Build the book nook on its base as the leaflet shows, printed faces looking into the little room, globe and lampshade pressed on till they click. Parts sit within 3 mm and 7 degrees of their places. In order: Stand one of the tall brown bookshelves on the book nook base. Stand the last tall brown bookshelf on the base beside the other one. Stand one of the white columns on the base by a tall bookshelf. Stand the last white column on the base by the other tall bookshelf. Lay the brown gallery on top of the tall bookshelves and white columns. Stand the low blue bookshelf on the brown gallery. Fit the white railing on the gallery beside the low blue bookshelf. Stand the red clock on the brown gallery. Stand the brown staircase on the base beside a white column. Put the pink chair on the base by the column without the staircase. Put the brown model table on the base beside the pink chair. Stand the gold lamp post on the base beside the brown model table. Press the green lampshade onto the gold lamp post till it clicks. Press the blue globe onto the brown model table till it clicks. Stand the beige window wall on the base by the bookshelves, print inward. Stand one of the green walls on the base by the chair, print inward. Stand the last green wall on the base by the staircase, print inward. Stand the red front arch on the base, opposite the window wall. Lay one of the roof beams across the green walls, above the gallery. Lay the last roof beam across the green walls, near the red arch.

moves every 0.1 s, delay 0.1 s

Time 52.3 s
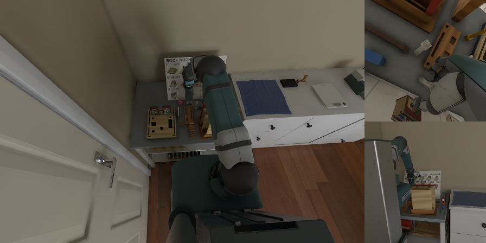C560 R514704420510580559487560421025t515534624i523573600m505575605e523584349 E497561

Rt502511496
Rt502510496
Rt502510496
Rt502510495
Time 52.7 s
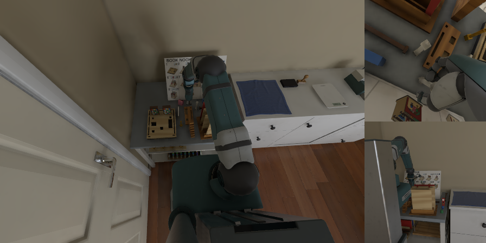C560 R514704420510580559487560421012t517547620i523573600m505575605e523584349 E497561

Rt502509496
Rt501507496
Rt501506497
Rt501506497
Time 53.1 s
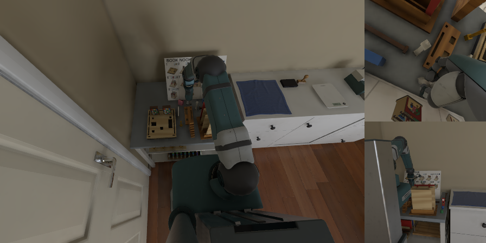C560 R514704420510580559487560421001t519558615i523573600m505575605e523584349 E497561

hold
R500499500t501505498
R500496500m500499500
R500492500t500504499
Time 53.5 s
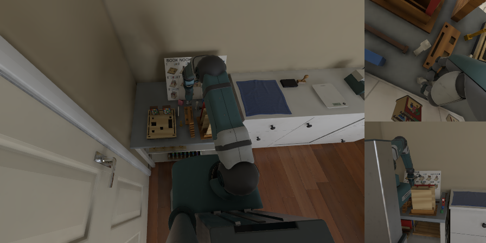C560 R514704420510580559487560421000t520562613i523573600m504575605e523584349 E497561

R500489500
R500489500t499502499
R500493500
hold
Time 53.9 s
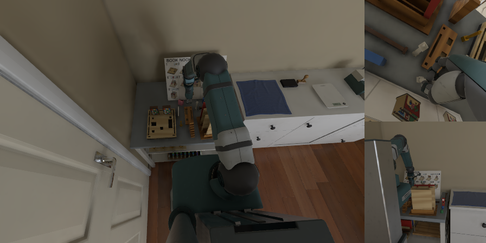C560 R514700420510580559487560421000t521563614i523573600m504576605e524581348 E497561

hold
R499493492500502500500
R498487482500505500500
R496487470501510500500
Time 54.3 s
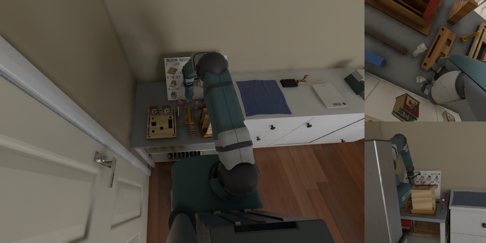C560 R514698418511580559486560421000t520563614i523573600m504576605e523579347 E497561

R493490459501514500500
R488492453500516500500
R483494453500516500500
R473494459500516501500
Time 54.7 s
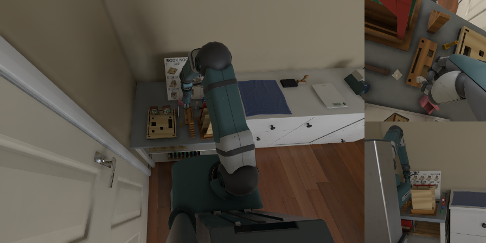C560 R511693402521579557471561426000t520563614i523573600m504576605e521567340 E497561

R463494467500515501500
R455495478500513501500
R452496487500511501500
R458500492500509501500
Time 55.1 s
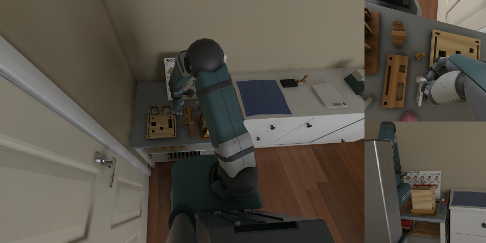C560 R497691387533579552455561435000t520563614i523573600m504576605e512561332 E497561

R467504494500507501500
R480510497
R490513499500501500500
R497509499
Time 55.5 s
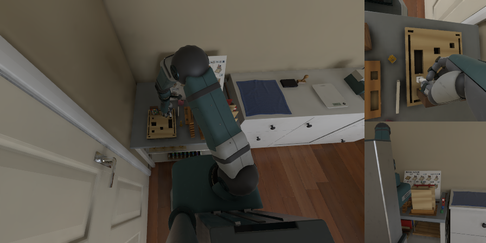C560 R482693384537579548448561441000t520563614i523573600m504576605e504565331 E497561

R499503500
hold
hold
hold
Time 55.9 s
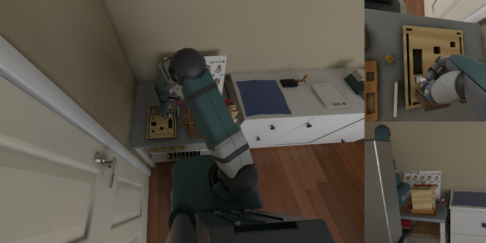C560 R481695384538579548447561441000t520563614i523573600m504576605e503567331 E497561

hold
R501501501
R501503502500499500500
R501504502
R500504501
R500503500
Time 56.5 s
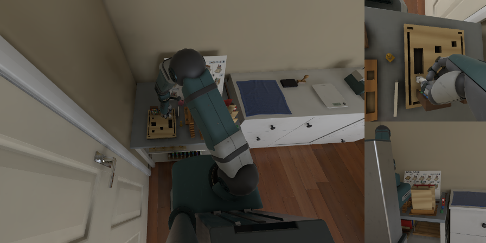C560 R482696384537579548448561440000t520563614i523573600m504576605e503567332 E497561

R500503500
R500504500
R500504500
R500503500
